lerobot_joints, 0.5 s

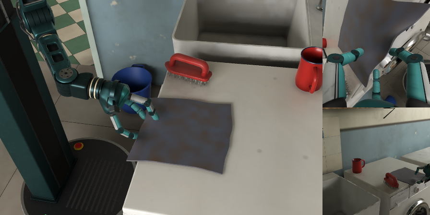R joints 50 -17 97 87 -49 84, 407 -146 17, 67 -1 -74, -74 1 -67, 70, tips 0 -43 152, 38 22 153, -37 22 153. Torso joints 771. Camera 672 -850 807, -20 68 -70, 97 22 -7
{"j1.pos": 50.2, "j2.pos": -16.8, "j3.pos": 97.3, "j4.pos": 87.5, "j5.pos": -49.0, "j6.pos": 84.3, "grip.pos": 47, "thumb_x.pos": 0.0, "thumb_y.pos": -43.4, "thumb_z.pos": 152.4, "index_x.pos": 37.6, "index_y.pos": 21.7, "index_z.pos": 152.7, "middle_x.pos": -37.5, "middle_y.pos": 21.6, "middle_z.pos": 152.5, "t1.pos": 771.4}

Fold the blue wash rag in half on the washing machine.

{"j1.pos": 50.4, "j2.pos": -17.4, "j3.pos": 99.7, "j4.pos": 86.0, "j5.pos": -49.3, "j6.pos": 86.6, "grip.pos": 48, "thumb_x.pos": 0.0, "thumb_y.pos": -43.7, "thumb_z.pos": 152.3, "index_x.pos": 37.6, "index_y.pos": 21.8, "index_z.pos": 152.6, "middle_x.pos": -37.7, "middle_y.pos": 21.3, "middle_z.pos": 152.5, "t1.pos": 771.4}
